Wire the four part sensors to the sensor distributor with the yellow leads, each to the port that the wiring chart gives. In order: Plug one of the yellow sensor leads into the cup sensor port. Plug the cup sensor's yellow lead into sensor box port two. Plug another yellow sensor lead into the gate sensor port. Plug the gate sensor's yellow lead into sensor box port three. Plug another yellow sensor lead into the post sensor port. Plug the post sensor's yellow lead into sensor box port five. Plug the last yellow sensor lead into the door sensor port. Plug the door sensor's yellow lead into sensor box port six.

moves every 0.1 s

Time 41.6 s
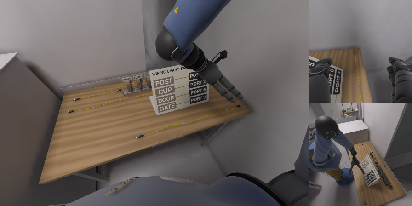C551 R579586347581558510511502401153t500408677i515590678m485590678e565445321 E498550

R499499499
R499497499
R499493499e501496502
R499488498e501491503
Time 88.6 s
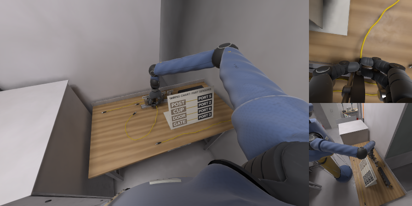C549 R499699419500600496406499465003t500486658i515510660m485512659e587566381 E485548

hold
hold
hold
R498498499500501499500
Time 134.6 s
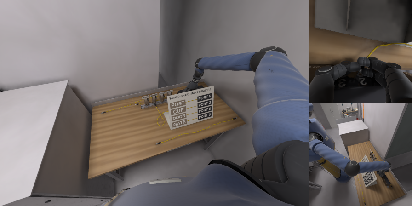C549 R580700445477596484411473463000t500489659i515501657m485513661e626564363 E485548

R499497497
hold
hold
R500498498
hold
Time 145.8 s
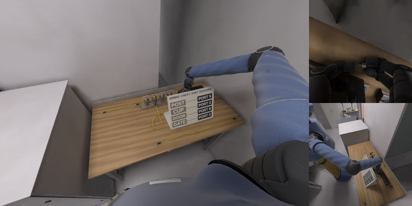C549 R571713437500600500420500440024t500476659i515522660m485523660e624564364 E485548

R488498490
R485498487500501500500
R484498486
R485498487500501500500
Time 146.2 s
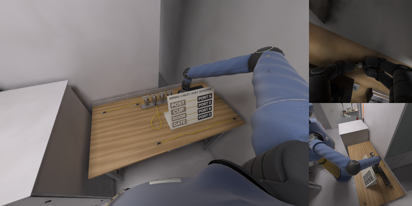C549 R565712432500600500420500441024t500476659i515522660m485523660e624564364 E485548

R487498489500501500500
R493499494
R497499497
hold
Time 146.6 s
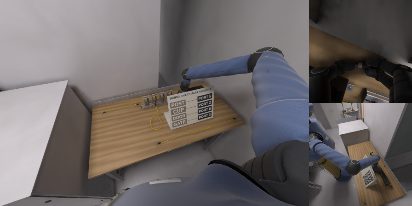C549 R562713430500600500419500441024t500476659i515522660m485523660e624565365 E485548

R499497499
R500490499
R500482499
R502475499
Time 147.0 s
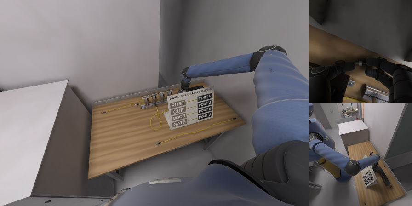C549 R562708430500600500419500441024t500476659i515522660m485523660e626563364 E485548

R504471499e506487497
R504471499e505487498
R504476500e503489499
R503486499
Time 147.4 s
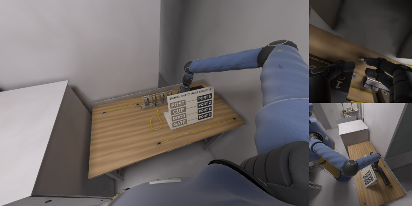C549 R565698431500600500419500441024t500476659i515522660m485523660e629557362 E485548

hold
R499499499
hold
R499498499500501500500
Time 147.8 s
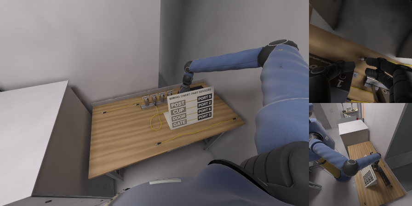C549 R565698431500600500419500441024t500476659i515522660m485523660e629556362 E485548

R499500498500505500500
R499502498501510500500
R498503498501514500500
R498503499500517500500
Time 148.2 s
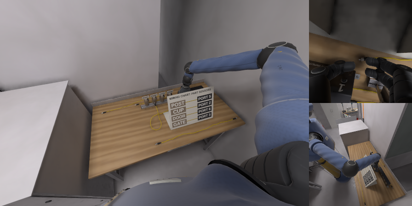C549 R564699430500600500410500456024t500476659i515522660m485523660e630558361 E485548

R498503499500518500500
R499503498500518500500
R499502498501518500500
R499501498501518499500e498506501
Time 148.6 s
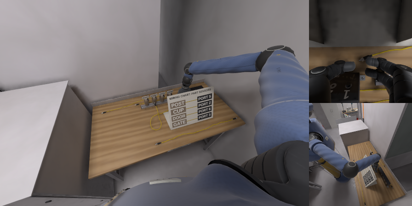C549 R564701430500600500402500482024t500476659i515522660m485523660e630562361 E485548

R499501498500518500500
R499500498500518500500
R500500498500518500500
R500500498501517500500
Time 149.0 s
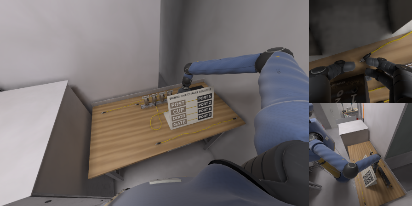C549 R564701430500600500400500510024t500476659i515522660m485523660e630563361 E485548

R500499498501518500500
R499498498500518500500e499502500
R499497498500518500500
R498496499500518500500
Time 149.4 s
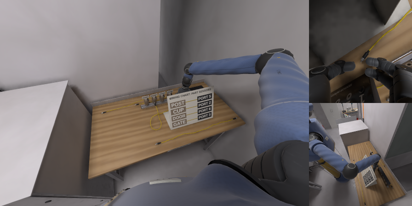C549 R564701430500600500407500537024t500476659i515522660m485523660e631565360 E485548

R498497498500518500500
R497496499501517500500
R497496499501517500500
R497496499500518500500
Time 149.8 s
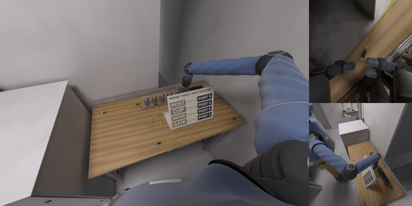C549 R563700430500600501420499560024t500476659i515522660m485523660e632566359 E485548

R497495499500518500500
R496495499500517500500
R496495500500515500500e496500503
R497495499500512499500e496500503
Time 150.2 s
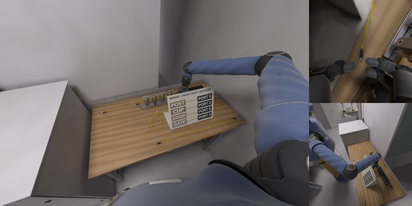C549 R562699430500600500438500578024t500476659i515522660m485523660e631567360 E485548

R498496499500507499500e498502501
R499498499500502500500
R499498499
hold
